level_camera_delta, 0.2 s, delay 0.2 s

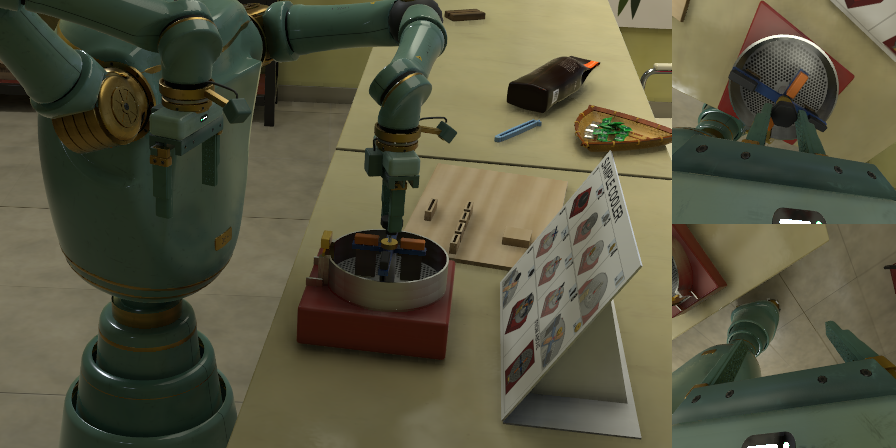R -167 587 1354, 0 100 0, -39 0 -92, 110. L 120 714 1576, 1 100 0, 19 0 -98, 34. Base. Camera 897, 2 42 91, 100 -5 0

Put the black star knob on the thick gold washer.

R500500500 L499512500500501500466 B500500500
